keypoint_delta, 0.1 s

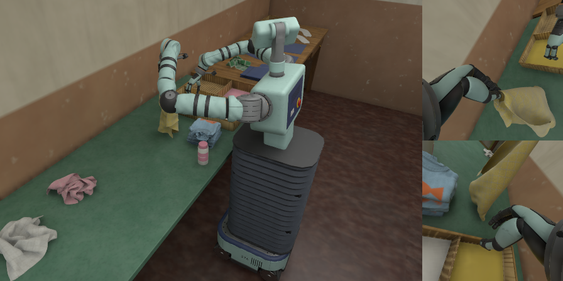R -84 842 1582, 0 100 0, -82 0 -57, 35, tips 13 16 104, 18 63 105, 4 63 105. L -219 659 1401, -1 100 0, 61 0 -79, 0, tips 12 -31 105, 18 -39 105, 3 -38 105. Base. Camera 1016, 1 60 80, 100 -2 0

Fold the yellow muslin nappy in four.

R500500500504500502496500497t500500500i500501500m500500500 L498466484503499496499499504t505470484i497519489m501510494
